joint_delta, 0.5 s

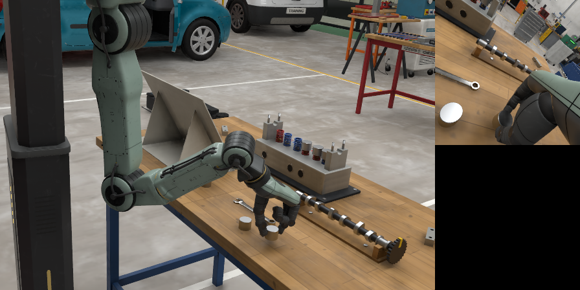R joints 48 -3 129 24 -96 -34, 418 -223 903, 0 0 -100, 100 -8 0, 15, tips 19 31 148, 21 76 150, 8 53 81, -13 49 72. Torso joints 656. Base. Camera -233 -1195 1549, 41 84 -35, 91 -42 7

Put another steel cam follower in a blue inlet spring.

R421573574481379602485t502520495i503482494m500501496r500501496 B500500500
